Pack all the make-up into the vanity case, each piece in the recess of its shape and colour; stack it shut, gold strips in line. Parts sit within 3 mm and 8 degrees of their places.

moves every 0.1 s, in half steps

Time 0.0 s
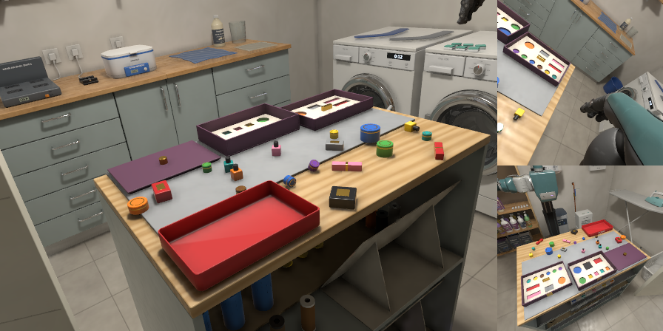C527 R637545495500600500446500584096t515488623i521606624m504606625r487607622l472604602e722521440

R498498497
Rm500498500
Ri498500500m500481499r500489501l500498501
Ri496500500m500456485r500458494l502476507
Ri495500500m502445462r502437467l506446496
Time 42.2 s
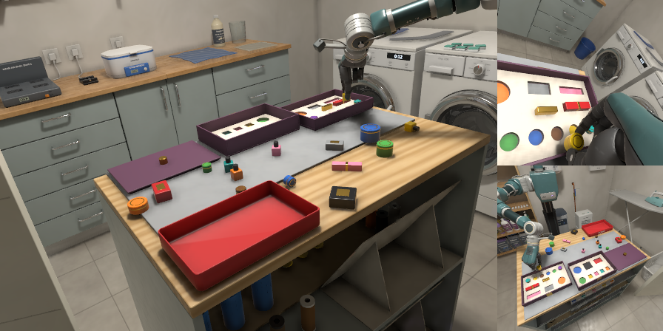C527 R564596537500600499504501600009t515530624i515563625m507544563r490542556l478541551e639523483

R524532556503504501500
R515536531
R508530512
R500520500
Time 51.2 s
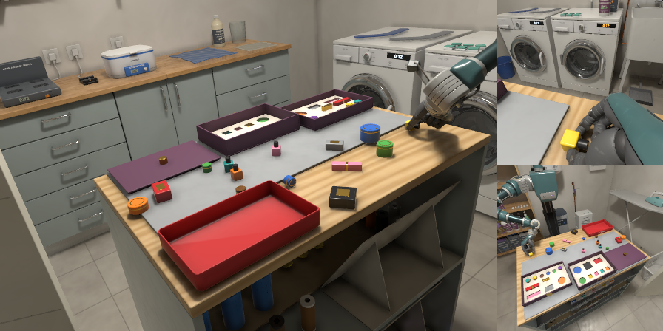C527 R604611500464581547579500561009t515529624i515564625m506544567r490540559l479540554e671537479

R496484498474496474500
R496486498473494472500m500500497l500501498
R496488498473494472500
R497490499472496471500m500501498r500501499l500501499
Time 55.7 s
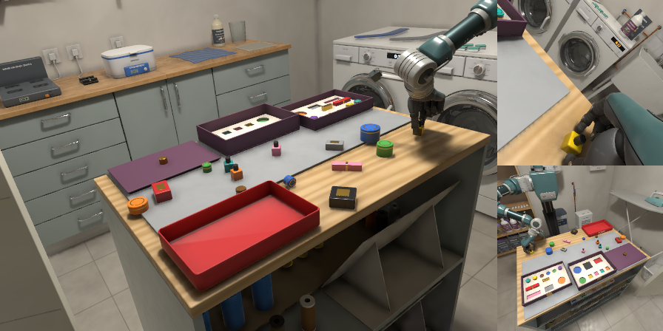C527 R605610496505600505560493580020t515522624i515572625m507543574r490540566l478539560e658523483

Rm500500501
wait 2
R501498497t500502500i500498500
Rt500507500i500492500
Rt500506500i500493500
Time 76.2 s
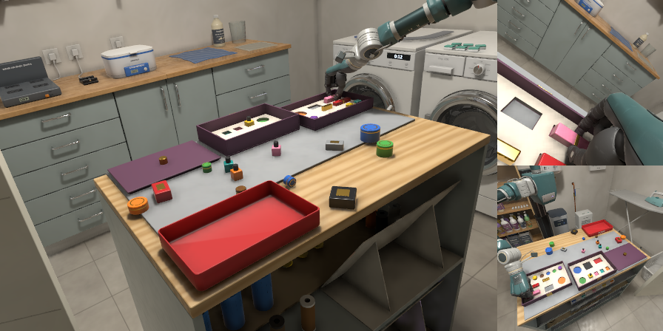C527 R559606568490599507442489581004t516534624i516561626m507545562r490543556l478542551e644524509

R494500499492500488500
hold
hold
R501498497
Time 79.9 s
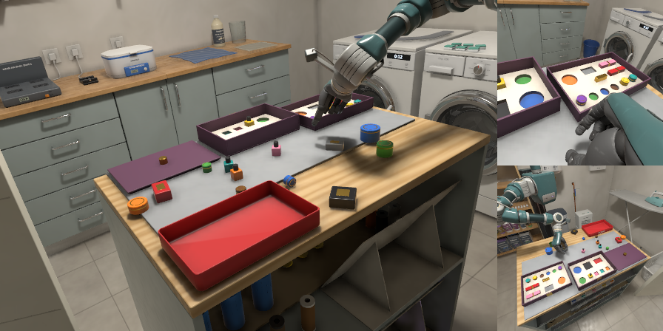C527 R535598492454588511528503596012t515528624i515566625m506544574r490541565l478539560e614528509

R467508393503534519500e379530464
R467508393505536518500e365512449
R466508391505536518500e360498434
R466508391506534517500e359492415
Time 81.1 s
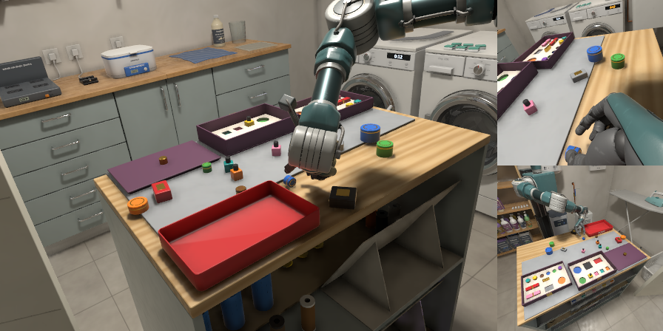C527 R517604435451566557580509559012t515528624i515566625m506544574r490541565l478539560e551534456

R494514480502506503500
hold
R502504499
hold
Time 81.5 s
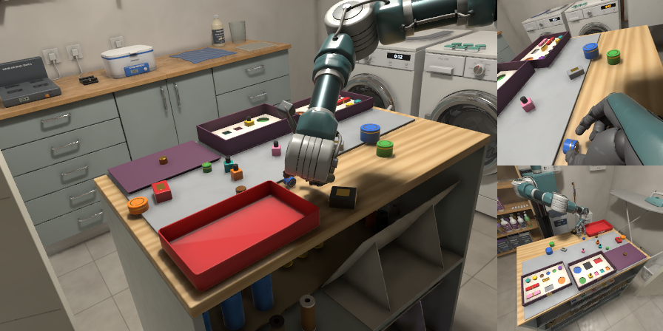C527 R516606434451566558581509558012t515528624i515566625m506544574r490541565l478539560e550536453

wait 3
R502500499
hold
hold
R497506507t500495500i500506500
R494512513499500498500e504514507
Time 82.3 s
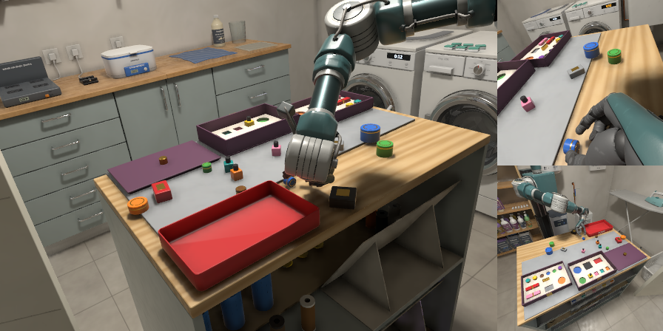C527 R516607435451566558581509558015t515525624i515568625m506544574r490541565l478539560e550536453

R493518512e507524507
R494522506e507528503
R498522501e505528497
R499520498e505526497
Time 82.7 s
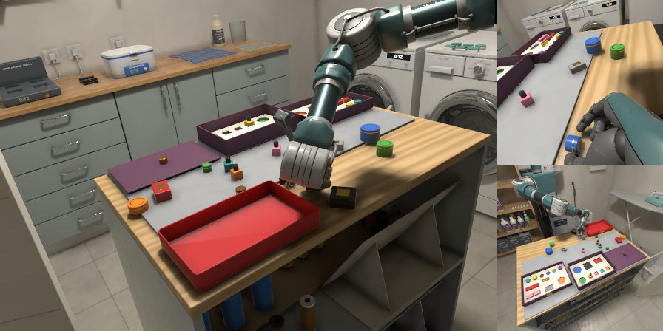C527 R515611436452566557581509558020t515523624i515571625m506544574r490541565l478539560e551541454

R501514497e503518498
R501510497e501512497
hold
hold
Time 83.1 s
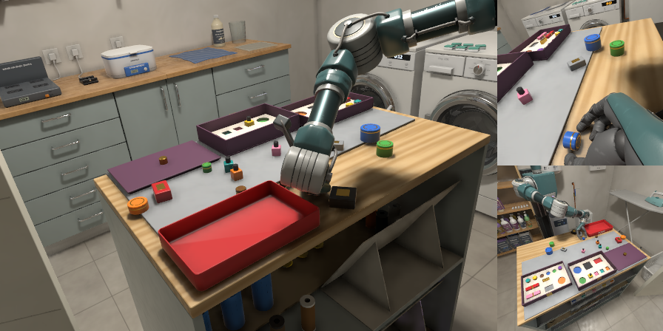C527 R514613436452566557581509558020t515523624i515571625m506544574r490541565l478539560e552543454

hold
Rt500505500i500494500
Rt500510500i501489500
Rt500503500i500496499
Ri500498500
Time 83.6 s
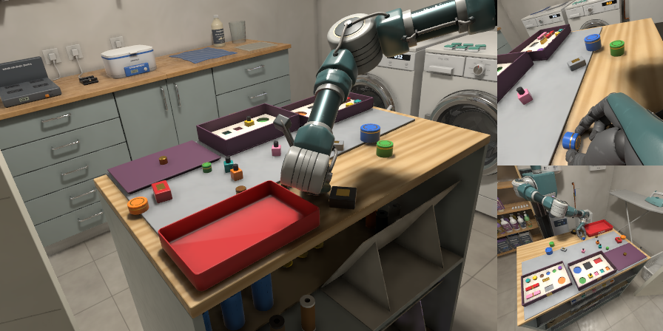C527 R514613436452566557581509558012t515528624i516565625m506544574r490541565l478539560e552543454

R502500499t500501499i500496499
Rt501507499i501491499m500500498r500500499l501501498
Rt501511498i502488497m500500497r500500497
Rm500500497l501501497
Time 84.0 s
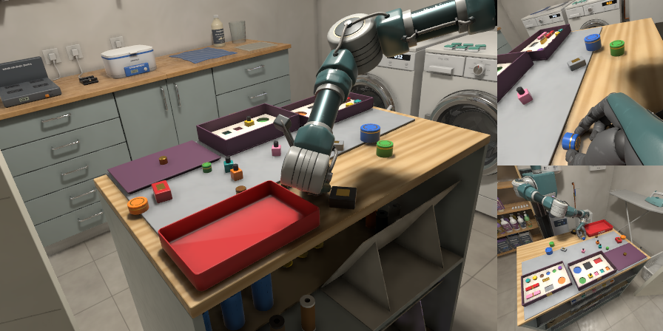C527 R514613436452566557581509558010t515529624i516563625m506544572r490541564l479540558e552543454

R502494499t500512497i501489496m500500497r500500497
R502484499m500500497r500500497l500500498
R503472505499500498500t501512497i501489497m500500497l500500498e500472514
R509464518493498493500m500500497r500500497l500500498
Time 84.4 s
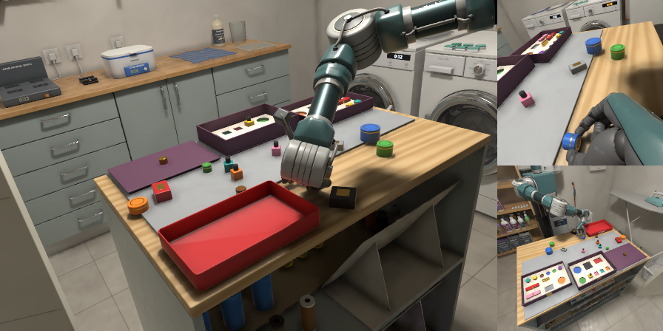C527 R515609437452567557581509558009t515529624i515563625m507544568r490541561l479540555e552541455

R514460541485494488500e514446555
R524462563479490482500t501511497m500500497r500501497l500501498e527428578
R528466577474490479500e541428590
R532472582472488475500m500500497r500501498l500501498
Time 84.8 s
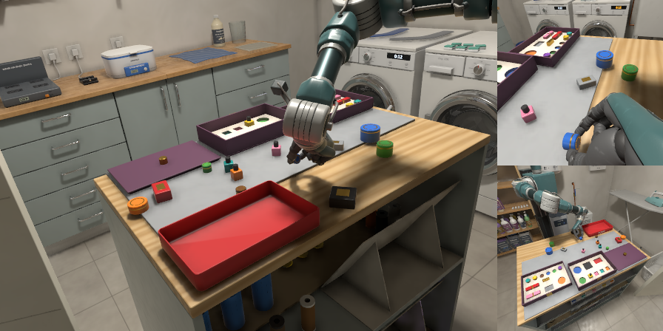C527 R520603450459581542578508562009t515529624i515563626m507544565r490541558l478541553e557528469

R531474585472488475500
R533478584474488474500
R530478583474488474500m500501499r500501499l500501499e562442562
R530478583475488473500
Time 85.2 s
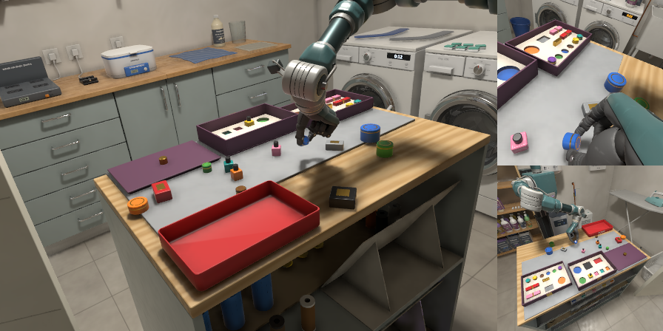C527 R526599467471593522573506568010t515529624i515563626m507545563r490542557l478542552e571518487

R530480583475488473500
R533484584474488471500
R531484585476488470500
R530484583477488472500
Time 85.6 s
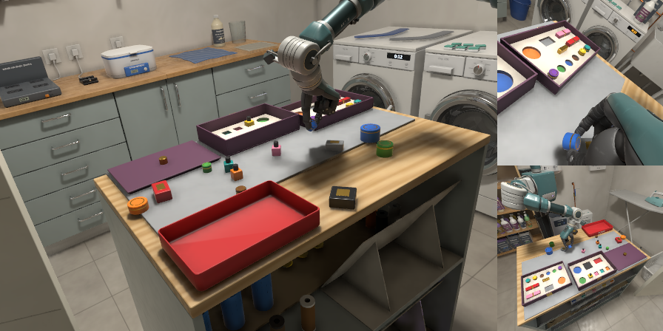C527 R533596484490599503568504573010t515529624i515563626m507545563r490542556l478542551e584512497

R529488581479488471500
R530488583478488469500
R530490583478488469500
R530492583479488471500
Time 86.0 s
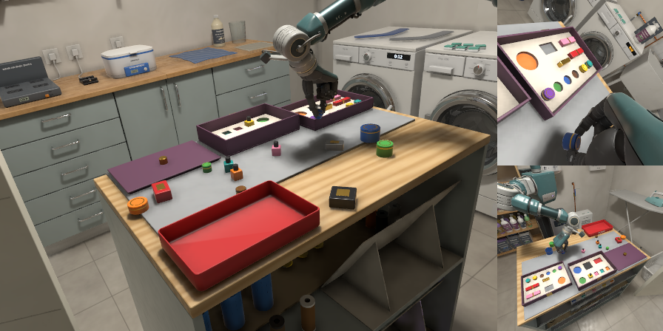C527 R539594501511598487562503578010t515529624i515563626m507545563r490542556l478542551e592512501

R529496581480488470500
R529498581482486469500
R529502581482486469500
R530506580482488469500
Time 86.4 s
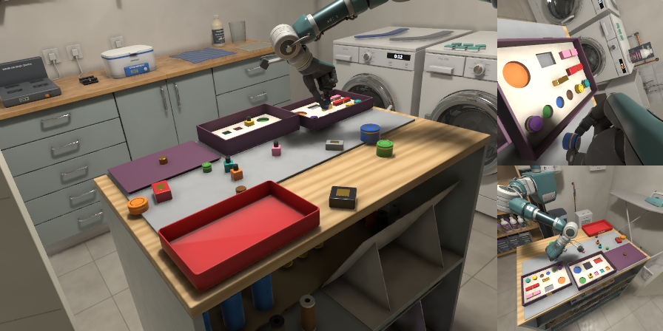C527 R545594518534591476555501583010t515529624i515563626m507545563r490542556l478542551e592514501

R528514577482488469500
R527520571483488470500
R521530558488488474500
R514538541491492479500
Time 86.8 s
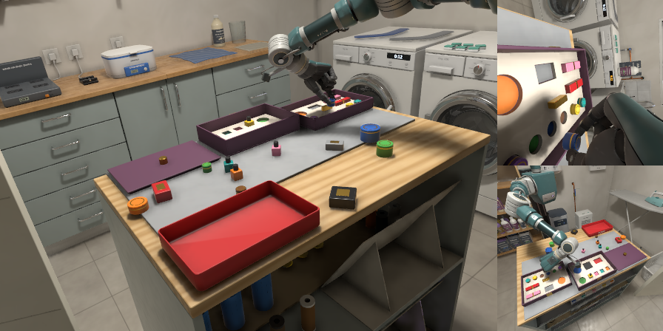C527 R550598532552580469550501587010t515529624i515563626m507545563r490542556l478542551e585522498

R510538522495494484500
R504532507
R502520499
R502508496
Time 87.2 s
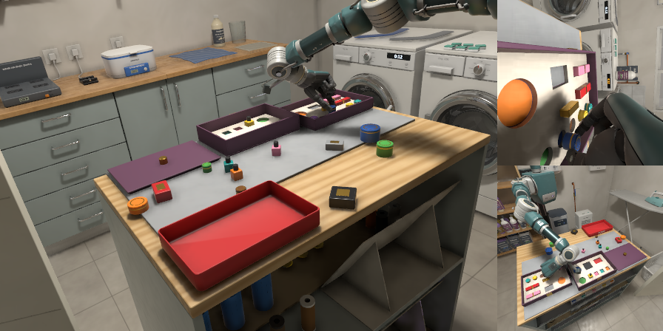C527 R551605535558575469548500588010t515529624i515563626m507545563r490542556l478542551e580530494

hold
hold
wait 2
R501496494
hold
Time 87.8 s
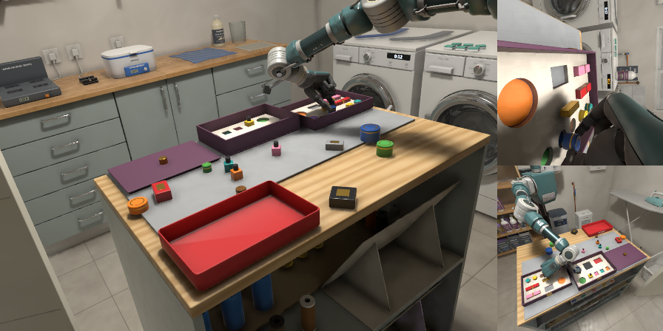C527 R551604535558576469548500588010t515529624i515563626m507545563r490542556l478542551e580530494

hold
hold
R506500501490500511500
R508504502484500520500
R508504502488500518500
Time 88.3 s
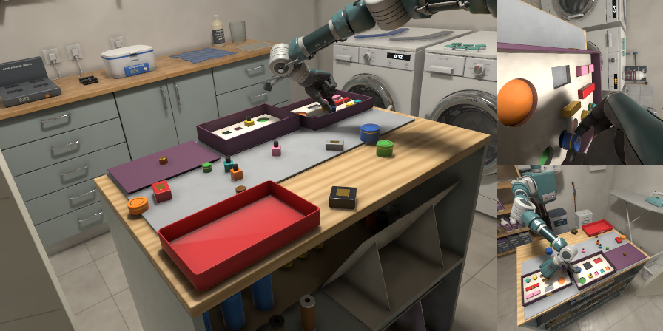C527 R552605535553577465547508588010t515529624i515563626m507545563r490542556l478542551e583528496

R503506498
R502502499
R503502498502500499500
R503500498506500494500
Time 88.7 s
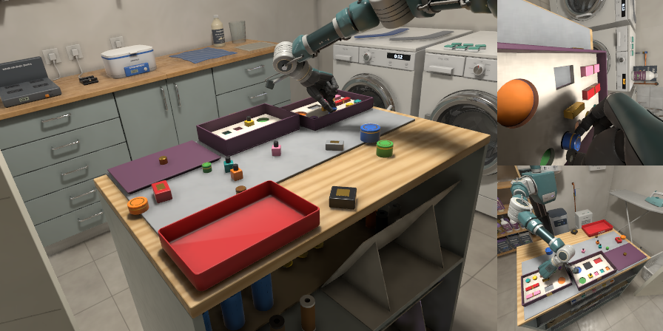C527 R552606535550578463547511588010t515529624i515563626m507545563r490542556l478542551e585528497

R501502494510500489500
R497502492509500487500
R497502492508500490500
R500502496506500494500
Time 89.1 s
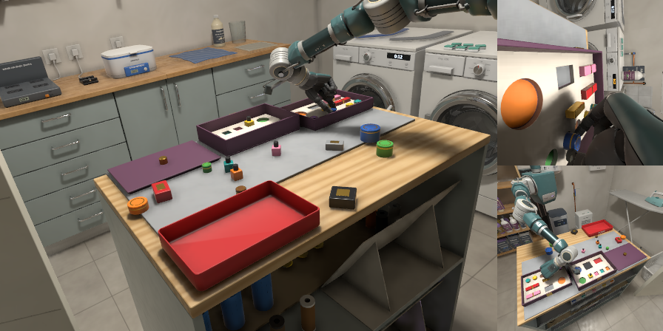C527 R552607535556576467548503588010t515529624i515563626m507545563r490542556l478542551e581531494

R501502497
R502502496
hold
hold
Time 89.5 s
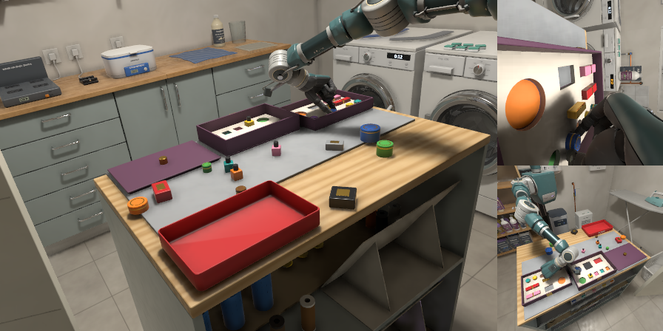C527 R552608535557576468547501588010t515529624i515563626m507545563r490542556l478542551e580532494

hold
Rt500505499i501494499
Rt501500500i500499500
Rt500499500i500501500
Rt500498500i500501500
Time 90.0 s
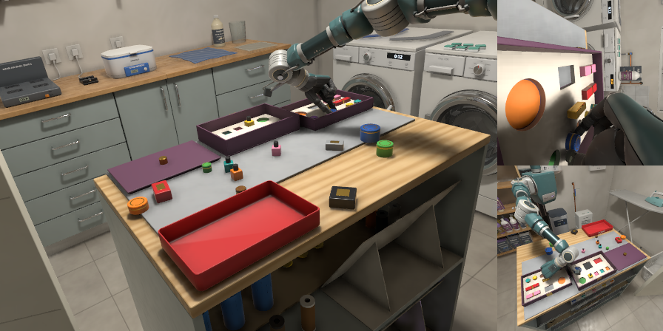C527 R552608535557576468547501588012t516528624i515564626m507545563r490542556l478542551e580532494

Rt500498500i500502500
Rt500497500i500503500
hold
Rt500499500i500503499m500498503r500499502l501498502
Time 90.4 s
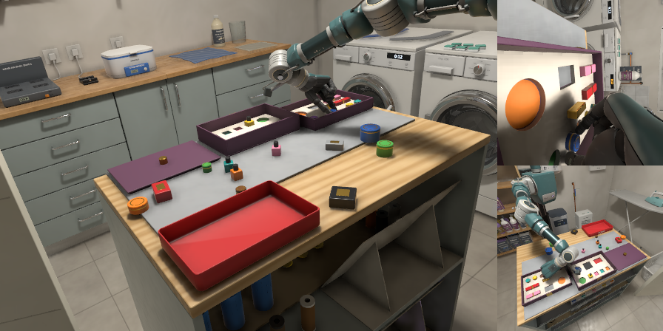C527 R552608535557576468547501588016t515525624i515567626m507545563r490542556l478542551e580532494

Rm500500506r500498506l500499503
R502500496m500500506r500500505l501498505
Rm499500506r500499503l500499503
R501498494m499499505r500500502
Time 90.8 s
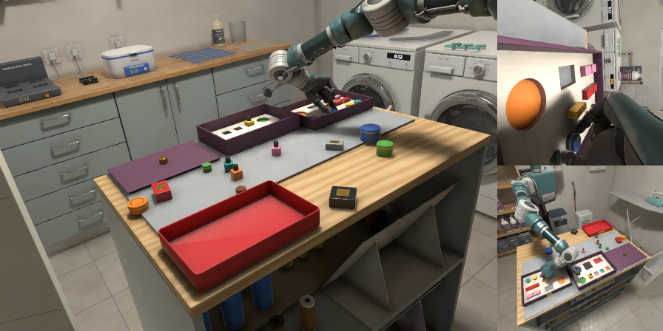C527 R552608535557576468548501588017t515525624i515569625m507544570r490541562l478540556e580532494

R498490494r500500502l500500502
R501482494m500500502r500500502
R503470493m500500502r500500502
R507456488502502503500r500500502l500500502
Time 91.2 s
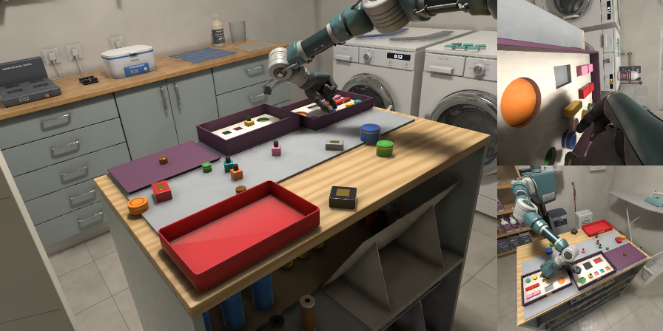C527 R552605535557576468547501588016t515525624i515569625m506543573r490541564l478540558e581530495

R512450471505504508500
R521456444510508515500r500500502
R531468418511510521500r500499501l501499501
R535478403514512525500
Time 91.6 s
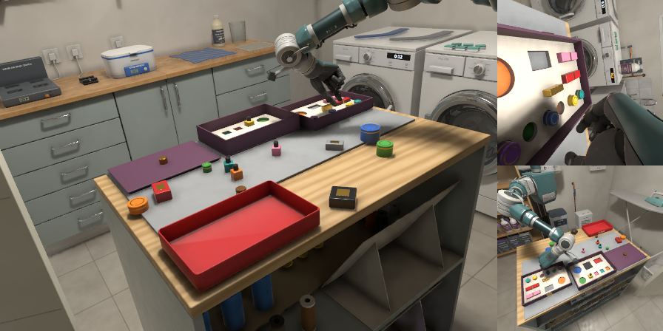C527 R554597527550582471550500586016t515525624i515569625m506543574r490541566l478540559e593518502

R538488397515512524500
R537496395517514522500
R536502393517514522500
R536506393516514525500
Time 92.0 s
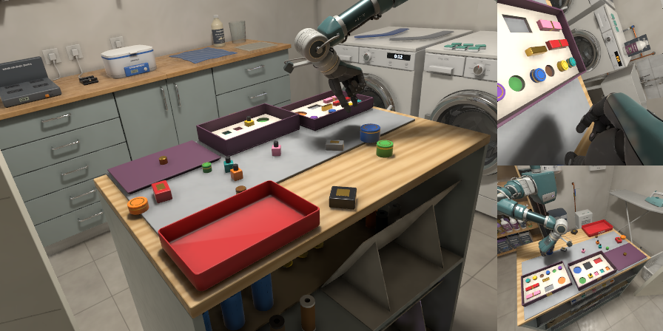C527 R561595507532592478557500582016t515525624i515569625m506543574r490540566l479539560e607514507

R539508394518512524500
R539512394517512522500
R537514395519512521500e494506499
R533516400517514520500e477508494
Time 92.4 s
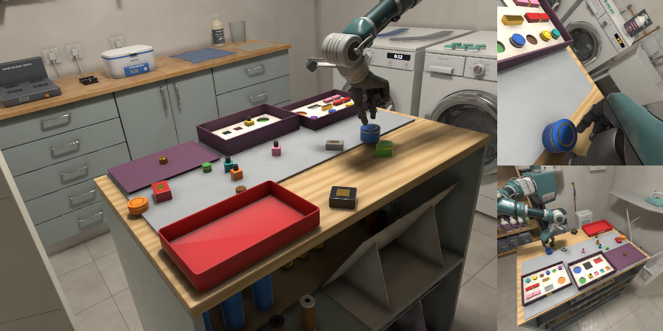C527 R570598484512599490565500576016t515525624i515569625m506543574r490540566l479539560e610515508

R530516409516512518500
R524518427511510514500
R519518448509506511500
R511520469506504506500
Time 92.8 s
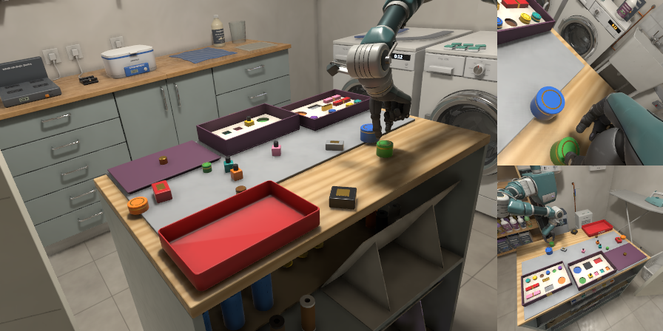C527 R574601471501600498570500572016t515525624i515569625m506543574r490540566l479539560e603518506

R505516485
R501508494
hold
hold
R501502497t500497500i500502500
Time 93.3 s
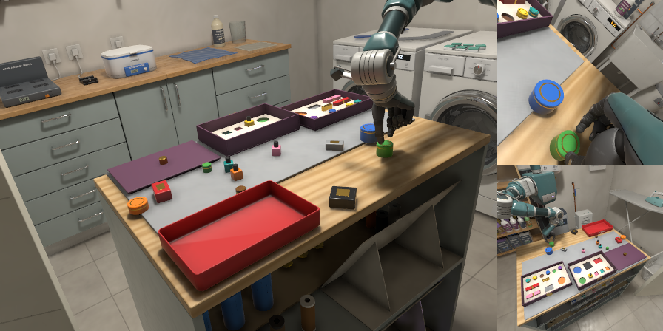C527 R575603468500600500571500571016t515525624i515569625m506543574r490540566l479539560e602519506

Rt500491500i500508500
R501504497t500490500i500510500
R501502497498500501500
R501504497
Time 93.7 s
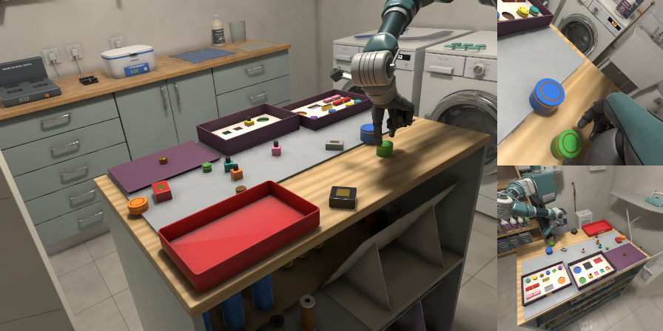C527 R575604468500600499571500571030t515516624i515579625m506543574r490540566l479539560e602520506

R501504497
R501512497
R501518497
R501520497
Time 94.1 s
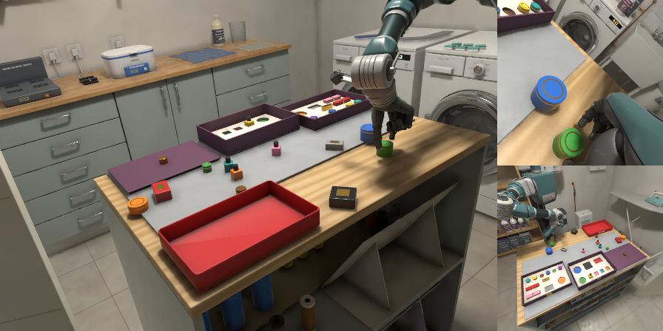C527 R575606468500600499571501571032t515515624i515580625m506543574r490540566l479539560e601521506

R501516497
R501512497
R501508497
R502504499
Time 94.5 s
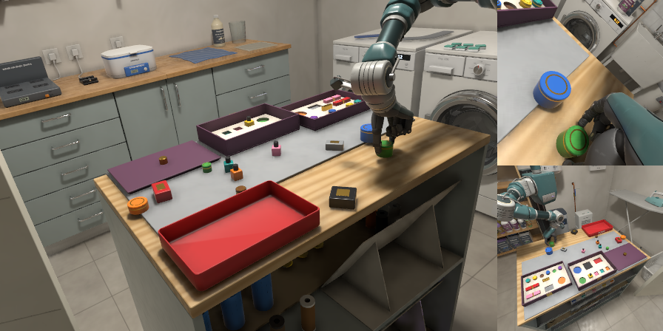C527 R575609468500600499571501571032t515515624i515580625m506543574r490540566l479539560e601523505

hold
hold
hold
Rt500504500i500498500
Rt500506500i500492500
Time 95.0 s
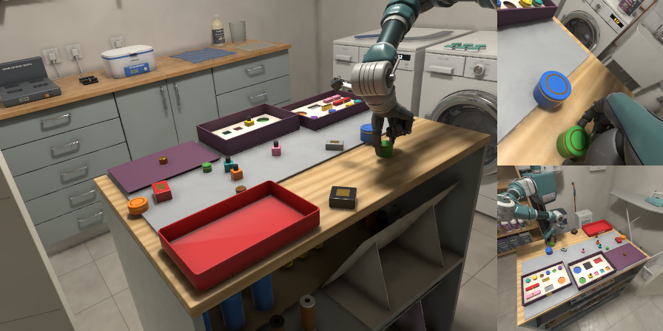C527 R575610468500600499571501571029t515516624i515579625m506543574r490540566l479539560e601523505

Ri500489500
Rt500504500i500496500
Rt500503500i500496500
Ri500498500
Rt500507499i500493499m500500497r500500498l500501498
Rt501510498i501489498r500500497l501500497
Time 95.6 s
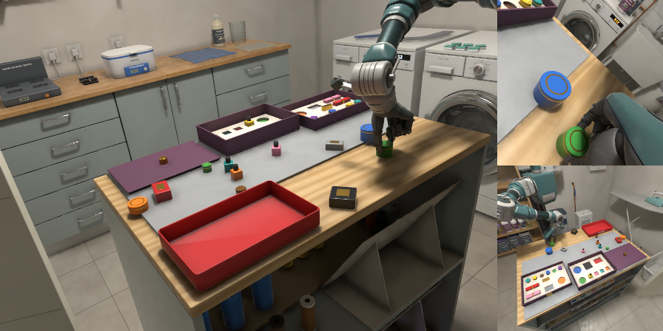C527 R575610468500600499571501571022t515520624i515572625m506543574r490540566l479539560e601523505

R501498497m500500497l501500497
R501490497t500512498i501488498m500500497r500500497l501500497
R499478498m500500497r500500497
R496460500500498500500m500500497l500500498
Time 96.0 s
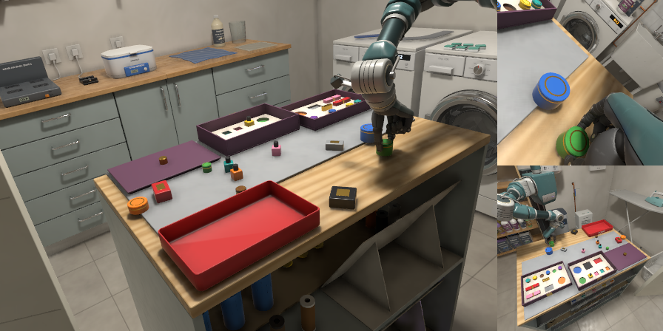C527 R575608469500600499571501571021t515521624i515571626m506543569r491540562l479539555e601522506

R488446508500496500500t501512498m500500497r500500497l500500498
R467440526500492500500
R446442545500488500500i502488497m500500497r500500497l500501498e512458500
R429452560500484500500e506462498
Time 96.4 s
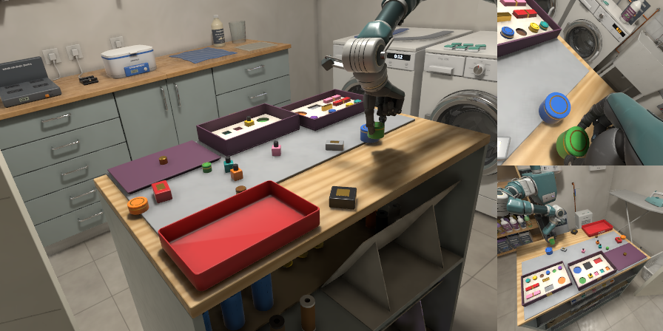C527 R569596474499600499567501575021t515521624i515571626m506543566r491540559l479540553e604515506

R424462566502484499500t501511498m500500497r499501498l500501498e498470497
R421472570502484499500
R420478571503484501500
R420486571501484502500m500502499r500502499l500501499
